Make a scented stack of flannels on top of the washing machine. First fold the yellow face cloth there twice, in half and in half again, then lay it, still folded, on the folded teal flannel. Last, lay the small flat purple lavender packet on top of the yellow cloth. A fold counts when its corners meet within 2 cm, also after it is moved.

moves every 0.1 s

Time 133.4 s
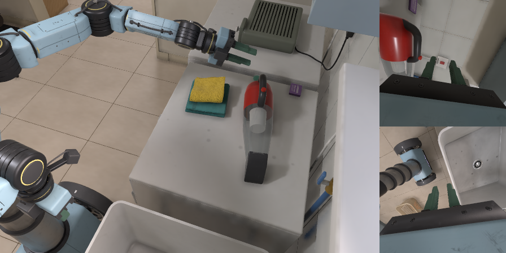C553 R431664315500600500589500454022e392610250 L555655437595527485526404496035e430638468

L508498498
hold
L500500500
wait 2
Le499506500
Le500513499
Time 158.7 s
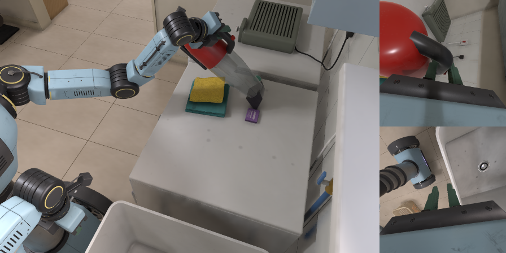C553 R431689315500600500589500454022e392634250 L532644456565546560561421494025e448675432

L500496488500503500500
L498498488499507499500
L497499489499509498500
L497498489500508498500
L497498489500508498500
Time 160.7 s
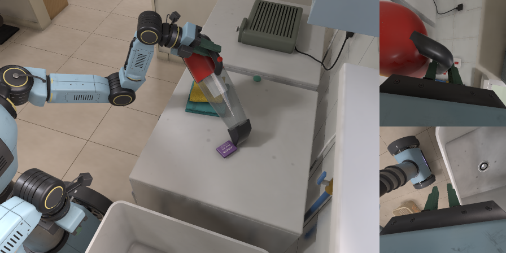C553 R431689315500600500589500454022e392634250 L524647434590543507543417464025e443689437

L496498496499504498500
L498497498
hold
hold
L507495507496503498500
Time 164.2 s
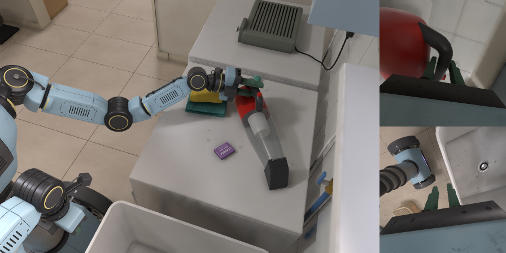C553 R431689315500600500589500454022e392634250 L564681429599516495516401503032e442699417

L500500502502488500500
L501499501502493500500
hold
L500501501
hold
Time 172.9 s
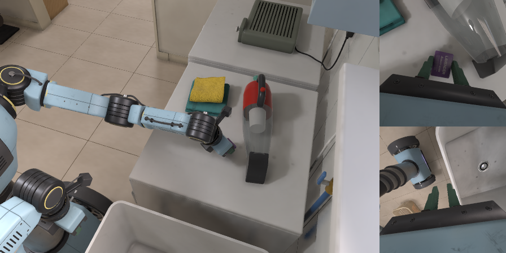C553 R431689315500600500589500454022e392634250 L535706390544585530557499418044e449684407

L500476500
L500487500
hold
hold
L498492511
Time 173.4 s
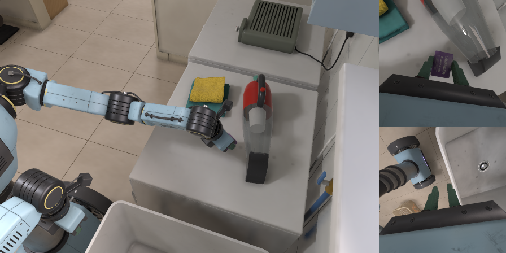C553 R431689315500600500589500454022e392634250 L535701390544585530557500418044e450681407

L496482522
L494475532
L492472539
L491476545
L491482548
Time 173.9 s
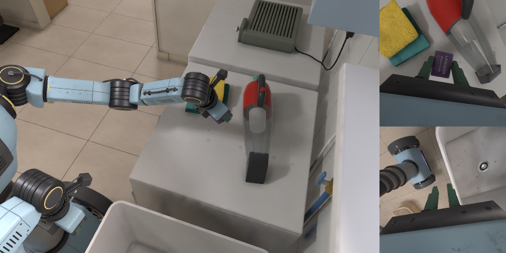C553 R431689315500600500589500454022e392634250 L531688411544584530557500418044e450679421

L491491551
L492499552
L492503553
L492504551e487507532
L492505549e487507528
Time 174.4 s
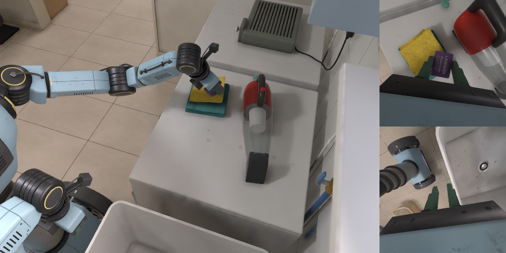C553 R431689315500600500589500454022e392635250 L526687439544585530557500418044e444682440

L494507545
L496508535
L498508523
L500505511
L500502503
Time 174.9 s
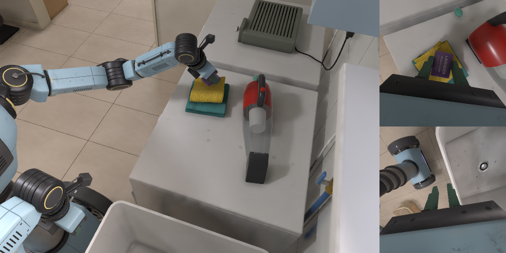C553 R431689315500600500589500454022e392635250 L525691453544585530557500418044e439684449

hold
hold
L504509503
L508517506
L507517505
L504514502
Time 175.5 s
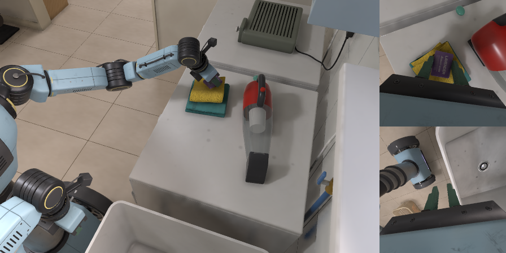C553 R431689315500600500589500454022e392634250 L527696455544585530557500418044e439685449

L501512500
L500510500
L500506500
hold
L500501500
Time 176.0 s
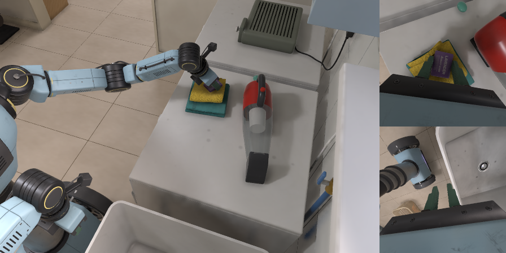C553 R431689315500600500589500454022e392634250 L527700455544584531557500418044e438687450

hold
hold
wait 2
L500500500500500500514
hold
hold
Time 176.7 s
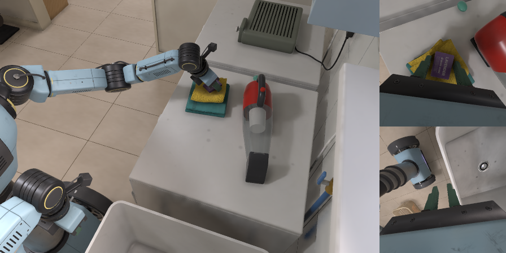C553 R431689315500600500589500454022e392635250 L527701455544584531557500418058e438687450

hold
L499495500
L497485499
L495478498
L493477498500500499500
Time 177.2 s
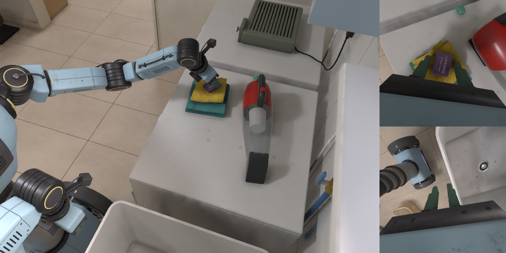C553 R431689315500600500589500454022e392634250 L526696455544584531557500418058e438685450

L487476497502500496500
L479475495506500492500
L474475493508500490500
L472475492508500489500e485510515
L476479493507500490500
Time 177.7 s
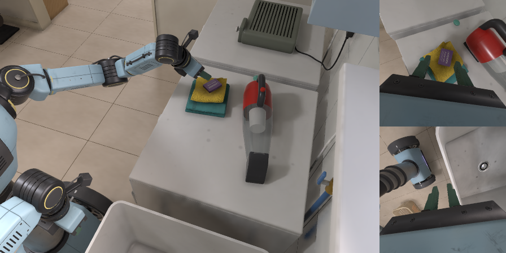C553 R431689315500600500589500454022e392634250 L516683452554575537557500418058e433688457

L482485496505499493500
L490492498503499496500
L496497499
hold
hold
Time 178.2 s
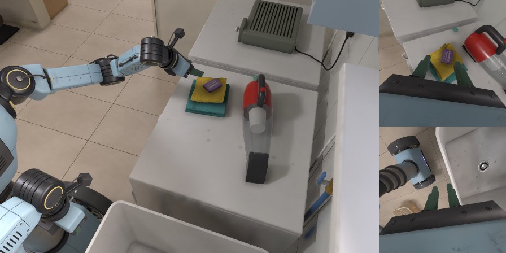C553 R431689315500600500589500454022e392634250 L509677450561567543557500418058e430689460

L496501504492498494500
L492502508483496489500
L489502511479494486500e480523507
L488503511478493484500e479529501
L488504511477493484500e478533496
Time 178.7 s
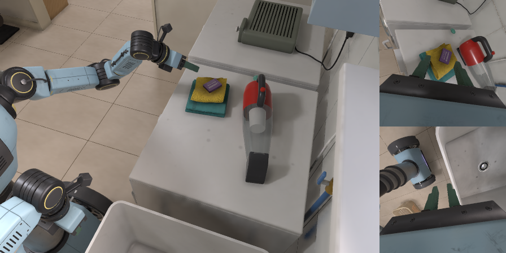C553 R431689315500600500589500454022e392635250 L506678453570565530560469426058e422698462

L489504512476494484500e480534490
L490506512477494484500e481535484
L490507512477493485500e483534479
L491507513477492485500e484533474
L492508512477492484500
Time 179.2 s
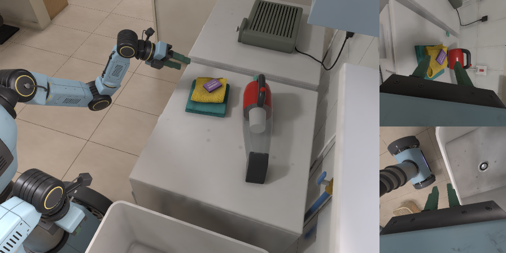C553 R431689315500600500589500454022e392634250 L499681461587548512549422462058e412717453

L493509511477493484500
L493509511478494485500
L494507509482495487500
L496506507487496491500
L498503503493497495500
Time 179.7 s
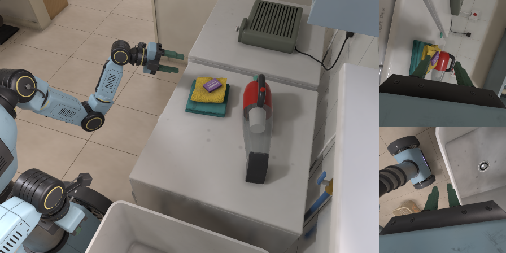C553 R431689315500600500589500454022e392634250 L495685466596528508528404500058e405729438

L500501501e502502493
L500500500500500500500
hold
hold
hold
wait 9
